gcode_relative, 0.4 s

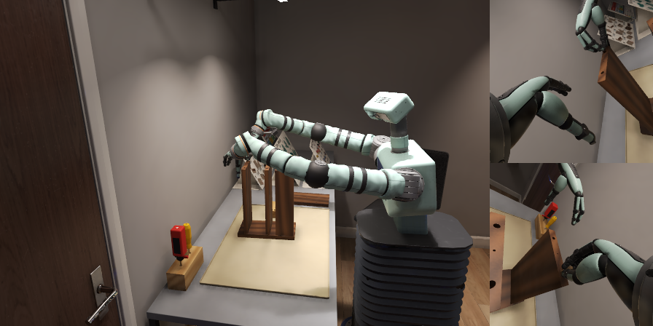R 678 -70 351, 7 6 -100, 71 70 9, 0, tips 13 34 104, 20 44 105, 5 46 105. L 709 101 352, 19 -20 -96, -64 72 -27, 81, tips 13 10 103, 18 -89 104, 4 -90 105. Base. Camera 356 1437 821, 21 -93 -31, -98 -21 -4

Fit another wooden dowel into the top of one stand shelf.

T1 G91 G1 X0.0 Y0.0 Z0.0 A0.0 B0.0 C0.0 S13.3
T1 M100 (thumb) -0.1 -13.1 2.6
T1 M100 (index) 0.5 11.2 1.8
T1 M100 (middle) 0.0 9.5 1.4
T2 G91 G1 X0.0 Y0.0 Z0.0 A0.0 B0.0 C0.0 S80.4
